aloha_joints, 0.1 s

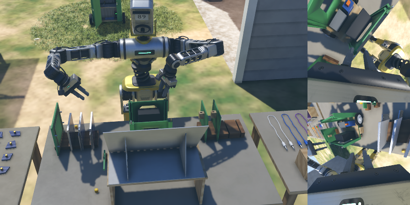R joints 108 69 -95 77 -46 98 11, 439 -339 330, -5 64 -77, 7 -76 -64, 24. L joints 114 35 -99 101 -58 81 0, 403 72 297, -10 -24 -97, -89 -41 19, 30. Torso joints 480. Base. Camera 1847 -116 1334, -79 8 -61, 10 100 0
[1.994, 0.607, -1.730, 1.765, -1.021, 1.411, 0.003, 0.28, 1.892, 1.200, -1.658, 1.338, -0.799, 1.711, 0.193, 0.22, 0.480, 0.000, 0.000, 0.000]

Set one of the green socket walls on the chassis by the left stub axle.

[2.002, 0.672, -1.785, 1.731, -1.003, 1.490, 0.108, 0.28, 1.892, 1.199, -1.659, 1.338, -0.800, 1.711, 0.193, 0.22, 0.480, 0.000, 0.000, 0.000]
